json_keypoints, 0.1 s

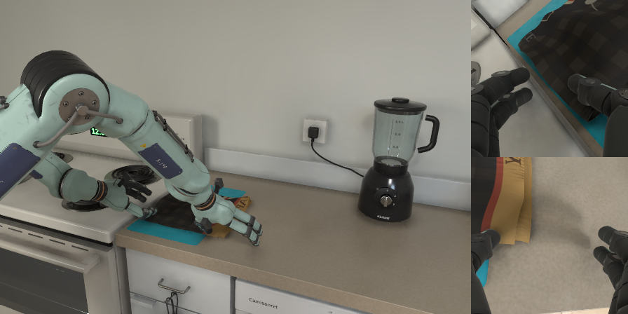R 716 -508 33, 61 -14 -78, -7 -99 12, 131, tips 0 -78 176, 15 75 178, -15 75 178. L 778 -187 35, 81 -30 -50, -51 -78 -36, 49, tips 0 36 176, 15 -35 178, -15 -35 178. Camera -139 -862 569, 88 35 -32, 38 -93 1
{"right": {"points": [643.2, -490.7, 127.3, 721.3, -433.1, 24.0, 710.5, -582.1, 42.6], "thumb": [0.0, -78.1, 176.4], "index": [15.2, 75.0, 178.4], "middle": [-15.2, 74.9, 178.3]}, "left": {"points": [680.2, -151.0, 95.1, 760.1, -214.0, 22.6, 795.4, -159.8, 47.6], "thumb": [0.0, 36.4, 176.3], "index": [15.2, -35.4, 178.1], "middle": [-15.2, -35.5, 177.9]}}

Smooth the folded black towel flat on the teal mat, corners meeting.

{"right": {"points": [644.2, -495.2, 125.7, 721.9, -438.8, 21.8, 711.2, -587.2, 41.6], "thumb": [0.0, -77.4, 176.7], "index": [15.2, 74.8, 178.3], "middle": [-15.2, 75.6, 178.2]}, "left": {"points": [680.2, -151.3, 93.4, 759.3, -214.9, 19.9, 796.0, -158.8, 46.1], "thumb": [0.0, 38.6, 177.2], "index": [15.2, -35.1, 178.0], "middle": [-15.2, -35.2, 177.9]}}
